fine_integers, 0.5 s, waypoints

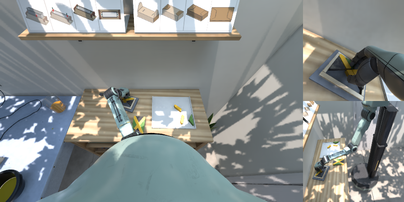R 681 234 62, 0 0 -100, 95 -30 0, 33, tips 19 30 149, 31 83 150, 8 82 150, -13 48 79. Base. Head 0 56. Camera 101 0 891, 56 0 -83, 0 -100 0
68123,23447,6179,-25311,-18530,-20,3314,1928,2997,14882,3112,8250,15047,803,8193,14966,-1317,4812,7919,0,0,0,-17,9774

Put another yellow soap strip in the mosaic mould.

68056,22333,7861,-25285,-18687,-13,4169,1927,2591,14882,3112,8650,14947,803,8693,14966,-1320,4814,7898,7,1,4,12,9778
